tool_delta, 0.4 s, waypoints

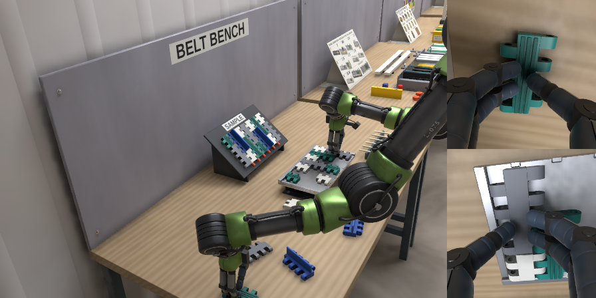R 383 742 1420, 0 100 0, -58 1 -81, 10, tips 0 -14 146, 12 13 147, -12 13 147. L -29 789 777, 1 100 0, 52 0 85, 6, tips 0 14 145, 12 -9 147, -12 -9 147. Base. Camera 1641, -4 45 89, 100 8 0

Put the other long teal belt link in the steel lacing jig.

R505454461500500512506t500497500i500503500m500503500 L500562446502507495494t500486494i500512495m500512495 B500500500
